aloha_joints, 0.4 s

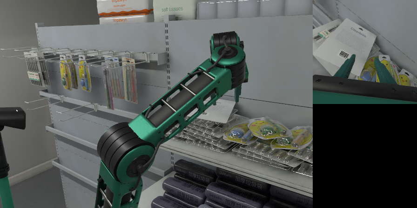R joints -64 -21 -77 70 -50 79 -4, 710 -203 176, 60 31 -74, 57 -81 12, 65. Camera -167 -676 464, 71 64 -29, 66 -75 -6
[-1.109, -0.364, -1.336, 1.221, -0.880, 1.371, -0.062, 0.50]

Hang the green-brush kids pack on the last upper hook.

[-1.482, -0.374, -1.651, 1.045, -0.445, 1.568, -0.506, 0.46]
